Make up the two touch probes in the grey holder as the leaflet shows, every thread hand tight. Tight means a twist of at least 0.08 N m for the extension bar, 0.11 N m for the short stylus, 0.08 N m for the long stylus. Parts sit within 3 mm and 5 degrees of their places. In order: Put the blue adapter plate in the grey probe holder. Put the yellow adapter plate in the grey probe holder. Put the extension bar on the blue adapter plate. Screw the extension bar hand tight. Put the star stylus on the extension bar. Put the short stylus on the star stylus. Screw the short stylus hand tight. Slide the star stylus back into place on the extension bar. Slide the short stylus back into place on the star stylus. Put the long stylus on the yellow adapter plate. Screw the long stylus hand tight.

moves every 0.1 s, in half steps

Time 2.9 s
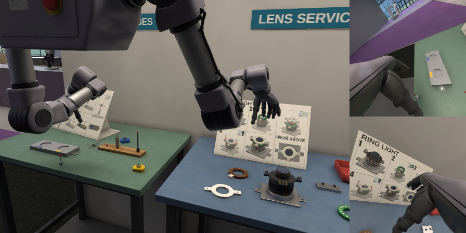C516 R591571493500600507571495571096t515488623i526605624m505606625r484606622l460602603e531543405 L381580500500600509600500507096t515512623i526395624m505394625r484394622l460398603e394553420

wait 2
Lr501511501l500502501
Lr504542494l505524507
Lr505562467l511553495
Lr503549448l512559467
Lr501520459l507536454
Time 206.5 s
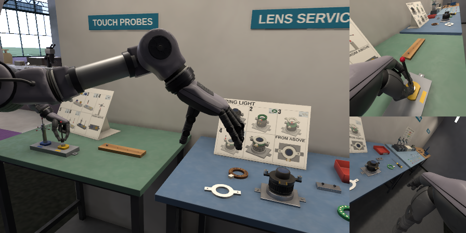C516 R520551375506600505599495490096t515488623i526605624m505606625r484606622l460602603e414522365 L360614529514592463412495453002t515465624i522440625m505455562r488457555l472459550e283509508

hold
L500504500
L500506500
L500506500
L500506500
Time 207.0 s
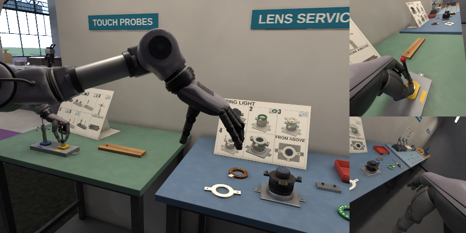C516 R520550375506600505599495490096t515488623i526605624m505606625r484606622l460602603e414522365 L360615529514592463412495453002t515465624i522440625m505455562r488457555l472459550e284510508

L500504500
L500504500
L500504500
L500500500
hold
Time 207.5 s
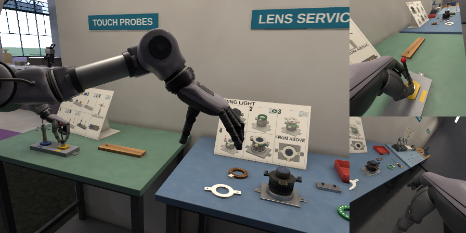C516 R520551375506600505599495490096t515488623i526605624m505606625r484606622l460602603e414522365 L360616529514592463412495453002t515465624i522441625m505455562r488457555l472459550e285510508

hold
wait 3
L502500500500516500500
L504500500500536500500
R500500502 L508502502500568500500
L510502500500592500500t502486496
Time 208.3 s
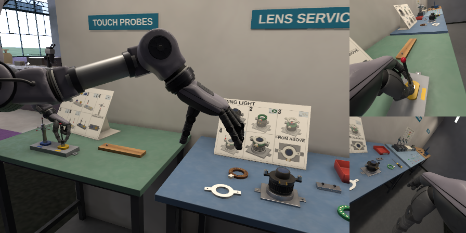C516 R520551375506600505599495490096t515488623i526605624m505606625r484606622l460602603e414522365 L360616529505592461403495476002t516465624i522441625m505455562r488457555l472459550e288510515

L512500500500610500500
L512500496500616502500
L510500496498616502500
L508502494498616502500
L508502492500616502500
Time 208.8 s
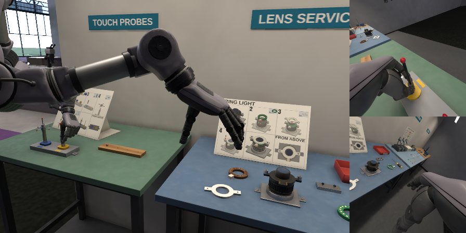C516 R520551375506600505599495490096t515488623i526605624m505606625r484606622l460602603e414522365 L362616529470592475429495570002t515465624i522441625m505455562r488457555l472459550e312521520

L506500490500606502500
L504500492500580504500
R500500500 L502500496500552504500t502490497i499510496
L500500500502514502500t501496499i500503499
L498502504502476502500t500501500i500499500
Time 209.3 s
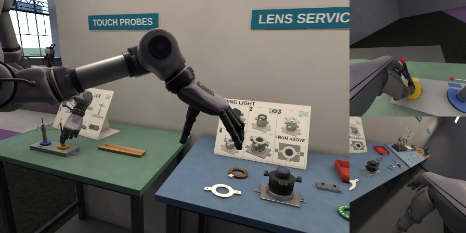C516 R520550375506600505599495490096t515488623i526605624m505606625r484606622l460602603e414522365 L362616528461592497480495598003t515466625i522440625m505455562r488457555l472459550e327527513

L496502506502438502500
L496502508502408502500t500501500
L492500510502390504500t500501500i500499500
L490500508502384504500t500503500i500497500
L490500506502380502500t500504500i500496500
